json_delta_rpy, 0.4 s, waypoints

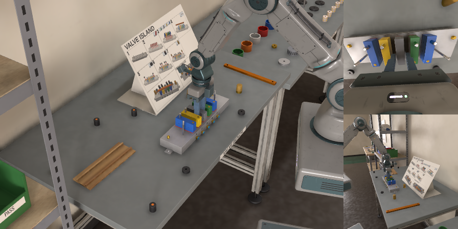R 525 -119 75, 0 0 -100, -34 -94 0, 28. Base. Camera 297 1271 1148, 18 -77 -62, -97 -23 0

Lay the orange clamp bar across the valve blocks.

{"arm": {"position": {"x": -19.9, "y": -37.7, "z": 52.6}, "rotation": {"roll": 0.3, "pitch": 0.5, "yaw": -0.5}}}
